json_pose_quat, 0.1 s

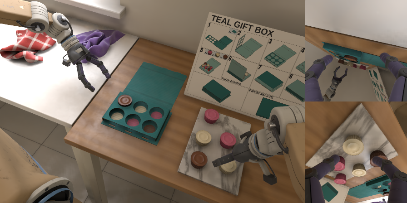R 446 -392 74, 18 26 -95, -81 58 0, 64, tips 0 -40 146, 0 40 146. L 494 116 43, -7 -78 -63, 94 15 -29, 93, tips 0 55 146, 0 -55 147. Base. Camera 17 -355 710, 58 30 -76, 53 -85 6
{"right": {"position": [0.446, -0.392, 0.074], "rotation": [0.141, -0.450, 0.879, 0.074], "gripper": 0.064, "thumb": [0.000, -0.040, 0.146], "index": [0.000, 0.040, 0.146]}, "left": {"position": [0.494, 0.116, 0.043], "rotation": [0.225, 0.536, 0.725, -0.370], "gripper": 0.093, "thumb": [0.000, 0.055, 0.146], "index": [0.000, -0.055, 0.147]}, "base": [0.000, 0.000, 0.000]}

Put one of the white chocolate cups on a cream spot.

{"right": {"position": [0.445, -0.399, 0.076], "rotation": [0.139, -0.449, 0.880, 0.071]}, "left": {"position": [0.495, 0.117, 0.043], "gripper": 0.094, "thumb": [0.000, 0.056, 0.147]}}
